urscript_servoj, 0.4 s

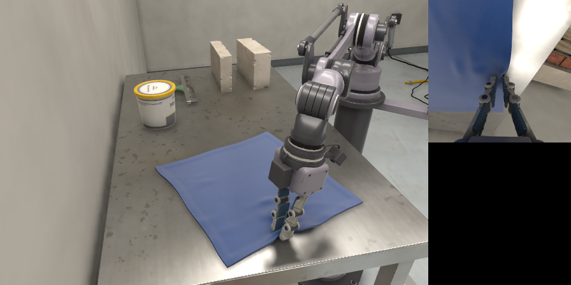R joints -5 66 92 -5 82 33, 703 47 22, 14 -7 -99, 46 89 0, 12. Camera 1103 192 460, -69 -50 -53, -57 82 -3
servoj([-0.0957, 1.1470, 1.6133, -0.0862, 1.4351, 0.5826])
rq_move(227)

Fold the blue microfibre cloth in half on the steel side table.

servoj([-0.0855, 1.1370, 1.6324, -0.0781, 1.4397, 0.5718])
rq_move(253)
